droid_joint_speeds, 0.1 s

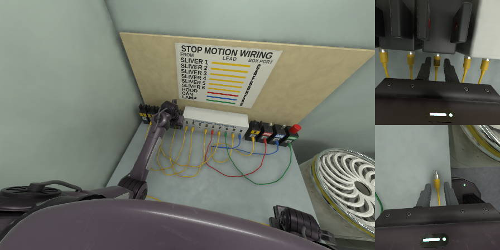R joints -60 12 7 141 19 -82 80, 175 -343 39, -1 -26 -97, -100 4 0, 27. L joints 16 -1 -6 89 -13 -90 17, 574 164 67, 26 -1 -97, -3 -100 0, 27. Torso joints 826. Base. Head 10 52. Camera 126 12 680, 61 11 -79, 17 -98 0

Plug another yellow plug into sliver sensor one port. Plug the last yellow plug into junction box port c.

[-0.02, -0.01, 0.00, 0.01, 0.00, 0.01, -0.01, 0.75, -0.08, 0.03, -0.04, 0.20, 0.01, -0.03, 0.03, 0.75, 0.000, 0.000, 0.000, 0.00, 0.00, 0.00]
